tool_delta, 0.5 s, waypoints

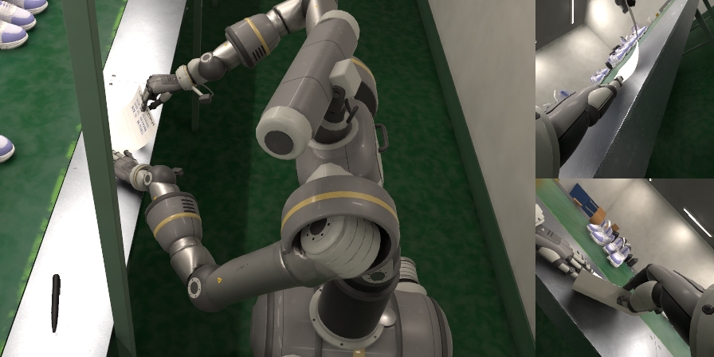R -202 1024 1186, -43 90 -5, -87 -43 -24, 0, tips 13 40 103, 16 51 107, 5 38 52, -8 36 47, -18 35 43. L -252 1146 1041, -31 92 23, 67 38 -64, 24, tips 47 -87 62, 22 -120 82, 3 -128 86, -15 -122 82, -33 -104 71. Camera 1910, 8 73 68, 99 -11 0

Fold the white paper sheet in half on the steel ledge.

R500500501500500500501t502507496i502504500m500500500r500500500l500499500 L499503505497500500497t500500500i500501498m500504505r500500500l500500500
